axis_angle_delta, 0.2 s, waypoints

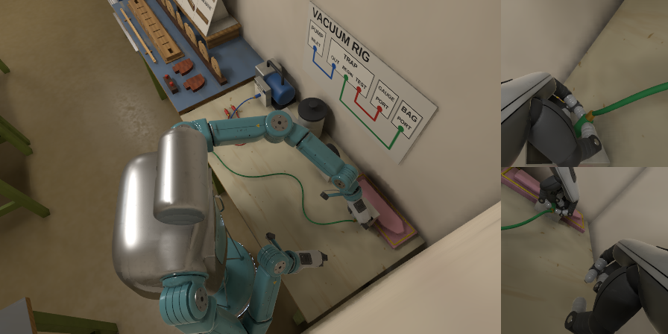R 431 -128 93, 12 1 -99, 99 2 12, 14, tips 17 26 106, 17 68 108, 6 43 74. L 644 24 35, 17 8 -98, -44 90 0, 2, tips 19 -35 105, 18 -59 108, 7 -45 63. Base. Camera 278 -357 1179, -1 50 -87, 99 -9 -6

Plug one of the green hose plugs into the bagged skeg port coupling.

right position: 0.0 0.0 0.0; gripper: 1.4; thumb: 0.0 0.0 0.0; index: 0.1 0.1 0.0; middle: 0.0 0.0 -0.1
left position: -0.1 0.3 0.1; rotation: -0.17 -0.22 0.96 0.4; gripper: 0.0; thumb: -0.1 -1.6 -0.9; index: 0.4 1.6 -1.0; middle: 0.0 0.0 0.0
base: 0.0 0.0 0.0
